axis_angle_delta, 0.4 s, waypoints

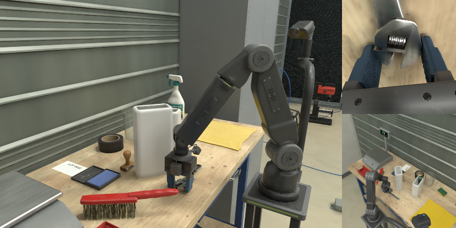R 291 152 19, 0 3 -100, -100 -8 0, 55. Camera -98 863 520, 49 -82 -29, -86 -52 1

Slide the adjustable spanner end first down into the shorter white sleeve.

position: -0.3 -1.4 5.0; rotation: 1.00 0.08 0.00 15.2; gripper: 4.6
